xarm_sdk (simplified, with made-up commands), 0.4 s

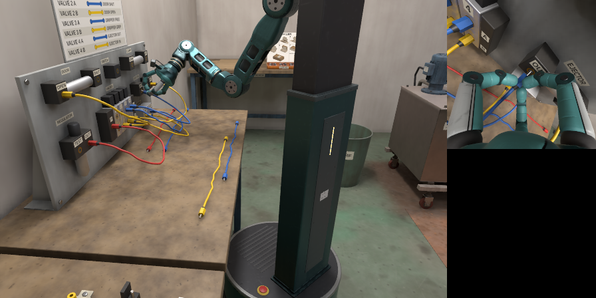R 499 329 976, 46 62 -64, 86 -48 15, 12, tips 0 -16 135, 9 5 133, -14 8 135. Base. Camera -690 864 1290, 71 -56 -42, -62 -78 -2
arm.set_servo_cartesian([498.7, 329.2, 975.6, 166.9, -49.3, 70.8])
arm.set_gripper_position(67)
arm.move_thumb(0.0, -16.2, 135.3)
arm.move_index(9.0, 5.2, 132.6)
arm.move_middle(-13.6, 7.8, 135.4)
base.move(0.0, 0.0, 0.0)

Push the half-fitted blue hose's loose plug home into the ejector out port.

arm.set_servo_cartesian([502.1, 328.8, 984.9, 166.0, -51.0, 70.6])
arm.set_gripper_position(0)
arm.move_thumb(0.0, -9.2, 130.1)
arm.move_index(7.5, 4.5, 132.8)
arm.move_middle(-4.6, 2.8, 127.1)
